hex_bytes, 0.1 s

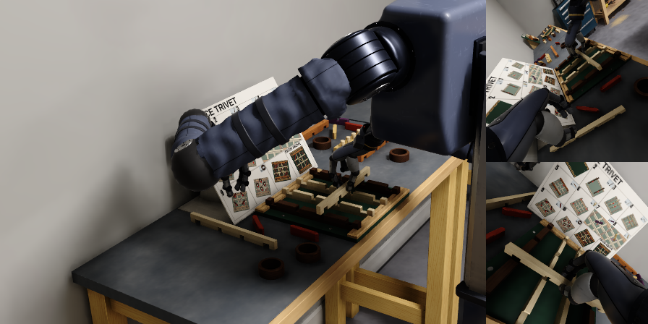R 219 801 1678, 0 100 0, -81 0 59, 7, tips 16 36 124, 24 58 125, 7 58 125, -10 43 56, -21 41 51. L -62 733 1553, 0 100 0, -62 0 -79, 23, tips 15 -28 124, 24 -65 125, 7 -66 125, -10 -40 66, -21 -39 59. Base. Camera 866, -2 39 92, 100 6 0

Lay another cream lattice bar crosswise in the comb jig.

8008008007ED80380FFFF800800800800800800800800800800800800800800800800800800800800800C3B800800800800800800800800800800800800800800800800800800
